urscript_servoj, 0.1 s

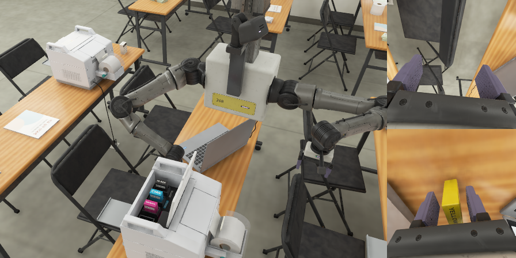R joints 74 41 -122 119 -125 62 -5, 343 -184 766, -1 -1 -100, -99 -11 1, 49. L joints -8 98 17 133 102 -91 45, 332 398 1103, 0 0 -100, 0 -100 0, 94. Torso joints 350. Base. Camera 1281 293 2009, -70 -29 -65, -40 92 2
servoj([1.2976, 0.7158, -2.1351, 2.0834, -2.1739, 1.0772, -0.0923]) # right
rq_move(123) # right
servoj([-0.1445, 1.7131, 0.2957, 2.3143, 1.7754, -1.5846, 0.7770]) # left
rq_move(0) # left
set_torso([0.350])
set_base([0.000, 0.000, 0.0000])

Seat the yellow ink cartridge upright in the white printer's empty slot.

servoj([1.2976, 0.7159, -2.1347, 2.0844, -2.1744, 1.0776, -0.0914]) # right
rq_move(232) # right
set_base([0.000, 0.000, 0.0004])
